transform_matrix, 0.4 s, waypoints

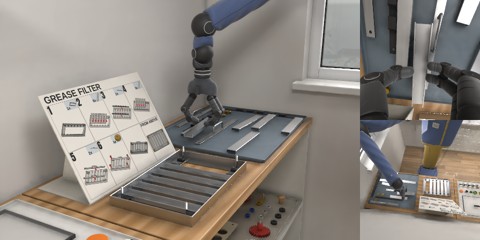R 798 -277 52, 1 0 -100, -99 -15 -1, 26, tips 0 -24 159, 15 24 160, -15 24 160. Base. Camera 56 973 488, 54 -80 -28, -83 -56 -1
matrix: 0.147 -0.989 0.005 0.798 -0.989 -0.147 0.002 -0.277 -0.001 -0.005 -1.000 0.052; gripper: 0.026; thumb: 0.000 -0.024 0.159; index: 0.015 0.024 0.160; middle: -0.015 0.024 0.160
base: 0.000 0.000 0.000

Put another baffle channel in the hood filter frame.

matrix: 0.486 -0.874 0.001 0.767 -0.874 -0.486 0.001 -0.219 0.000 -0.001 -1.000 0.091; gripper: 0.012; thumb: 0.000 -0.017 0.155; index: 0.015 0.019 0.157; middle: -0.015 0.017 0.158
